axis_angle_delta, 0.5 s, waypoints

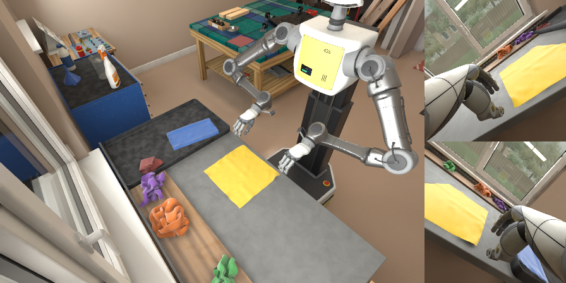R 452 -153 68, 37 0 -93, 93 1 37, 40, tips 14 23 134, 25 78 135, 7 78 135, -11 79 132. L 449 168 69, 38 1 -93, -93 -1 -38, 40, tips 14 -23 134, 25 -79 135, 7 -79 135, -11 -79 132. Base. Camera 1134 607 1061, -37 -59 -72, -81 59 -7

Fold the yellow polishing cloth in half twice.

right position: 1.4 3.7 1.4; rotation: -0.12 0.26 0.96 32.0; gripper: 4.0; thumb: 0.0 0.0 0.0; index: 0.0 0.0 0.0; middle: 0.0 0.1 0.0; ring: 0.0 0.0 0.0
left position: 10.3 -1.6 2.2; rotation: 0.11 0.26 -0.96 32.0; gripper: 4.1; thumb: 0.0 0.0 0.0; index: 0.0 -0.1 0.1; middle: 0.0 -0.1 0.0; ring: 0.0 0.0 0.0
base: 0.0 0.0 0.0
